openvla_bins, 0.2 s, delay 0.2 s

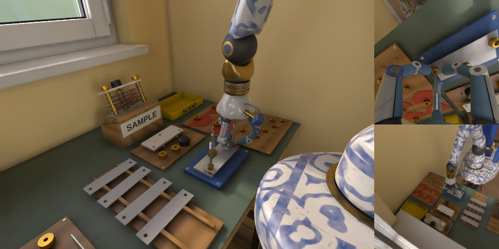R 124 51 578, 5 87 49, -99 -3 15, 23, tips 0 -20 133, 17 10 133, -16 10 132. Base. Camera 365, -5 -87 -49

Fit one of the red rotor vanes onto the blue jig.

126 100 117 128 128 128 46 128 127 128 129 128 128 126 129 128 128 128 128
